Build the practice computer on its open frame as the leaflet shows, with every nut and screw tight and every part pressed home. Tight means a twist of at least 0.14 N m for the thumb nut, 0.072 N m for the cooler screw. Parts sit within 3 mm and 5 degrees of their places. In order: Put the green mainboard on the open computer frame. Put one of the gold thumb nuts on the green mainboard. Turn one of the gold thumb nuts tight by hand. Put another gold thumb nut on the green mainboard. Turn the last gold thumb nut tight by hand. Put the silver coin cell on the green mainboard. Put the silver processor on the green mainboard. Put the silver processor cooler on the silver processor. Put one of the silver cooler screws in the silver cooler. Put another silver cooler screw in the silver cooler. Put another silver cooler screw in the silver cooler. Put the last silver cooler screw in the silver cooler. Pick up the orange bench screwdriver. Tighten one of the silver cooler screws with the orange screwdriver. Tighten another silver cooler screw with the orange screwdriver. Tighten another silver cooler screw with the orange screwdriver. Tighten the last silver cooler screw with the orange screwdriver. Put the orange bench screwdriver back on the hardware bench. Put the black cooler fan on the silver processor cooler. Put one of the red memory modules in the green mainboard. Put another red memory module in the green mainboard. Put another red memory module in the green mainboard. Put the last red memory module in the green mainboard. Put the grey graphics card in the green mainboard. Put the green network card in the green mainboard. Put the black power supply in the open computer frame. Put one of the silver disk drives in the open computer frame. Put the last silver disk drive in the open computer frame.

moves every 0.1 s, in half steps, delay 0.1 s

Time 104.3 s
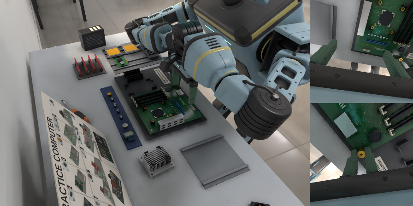C542 R514678474499600500400499494028e472645535 L516645421500600500460500591102e553606355

hold
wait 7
R499498498
R499496498e494486501
hold
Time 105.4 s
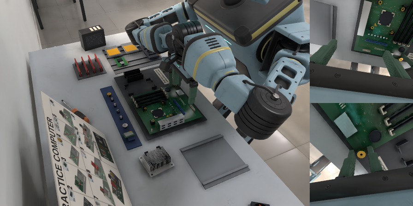C542 R514677474499600500400499493027e472644535 L516645421500600500460500591102e553606355

hold
hold
hold
R500500500500500500495
hold
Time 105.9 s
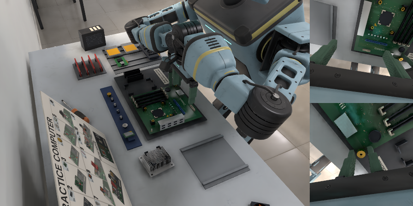C542 R514677474499600500400499493027e471643535 L516645421500600500460500592102e553606355

R500500500500500500495
R500500500500500500495
hold
R498500501500500500495
